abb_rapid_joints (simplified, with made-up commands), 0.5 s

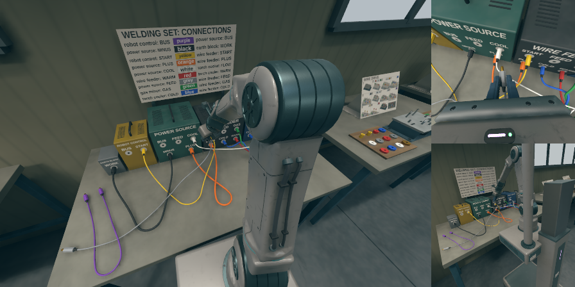R joints 12 9 7 119 28 26 -49, 559 10 201, 47 19 -86, 38 -93 0, 15. Torso joints 512. Base. Camera 3 126 680, 71 -21 -67, -29 -96 0
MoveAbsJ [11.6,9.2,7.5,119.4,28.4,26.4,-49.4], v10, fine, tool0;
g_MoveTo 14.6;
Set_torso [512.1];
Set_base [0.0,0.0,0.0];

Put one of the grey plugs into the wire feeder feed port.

MoveAbsJ [18.0,19.4,3.2,115.5,31.6,18.9,-49.2], v300, fine, tool0;
g_MoveTo 0.0;
Set_base [-0.1,0.0,0.0];
